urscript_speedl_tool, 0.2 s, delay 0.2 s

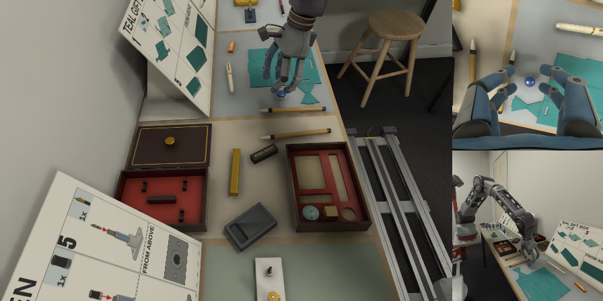R 93 502 614, -27 96 -8, -25 1 97, 40, tips 18 -28 147, 18 28 147, -18 28 147, -18 -28 147. Base. Camera 566, -6 78 62, 100 8 0

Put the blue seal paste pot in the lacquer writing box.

speedl(in_tool([-0.001, 0.001, -0.003, 0.00, 0.00, 0.00]), a=5)
rq_move(175)
set_thumb([0.000, 0.000, 0.000])
set_index([0.000, 0.000, 0.000])
set_middle([0.000, 0.000, 0.000])
set_ring([0.000, 0.000, 0.000])
set_base([0.000, 0.000, 0.00])
